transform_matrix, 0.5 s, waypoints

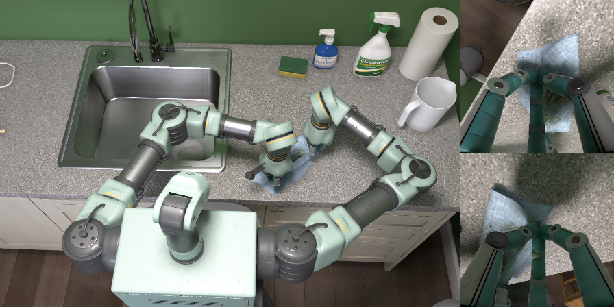R 457 -322 959, 0 0 -100, -78 -62 0, 0, tips 0 -8 148, 5 6 147, -6 6 147. L 353 -197 961, 0 0 -100, 39 92 0, 1, tips 0 8 147, 7 -4 147, -7 -5 147. Camera -235 -117 2169, 48 4 -88, 4 -100 -2
right matrix: 0.620 -0.785 0.003 0.457 -0.785 -0.620 -0.002 -0.322 0.004 -0.001 -1.000 0.959; gripper: 0.000; thumb: 0.000 -0.008 0.148; index: 0.005 0.006 0.147; middle: -0.006 0.006 0.147
left matrix: -0.922 0.388 0.001 0.353 0.388 0.922 0.001 -0.197 -0.001 0.002 -1.000 0.961; gripper: 0.001; thumb: 0.000 0.008 0.147; index: 0.007 -0.004 0.147; middle: -0.007 -0.005 0.147

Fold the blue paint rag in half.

right matrix: 0.620 -0.784 0.003 0.461 -0.784 -0.620 -0.004 -0.318 0.005 0.000 -1.000 0.932; gripper: 0.015; thumb: 0.000 0.012 0.136; index: -0.015 -0.008 0.132; middle: 0.014 -0.008 0.131
left matrix: -0.922 0.387 0.000 0.357 0.387 0.922 0.000 -0.192 0.000 0.000 -1.000 0.933; gripper: 0.014; thumb: 0.000 -0.010 0.137; index: -0.016 0.010 0.131; middle: 0.015 0.008 0.132
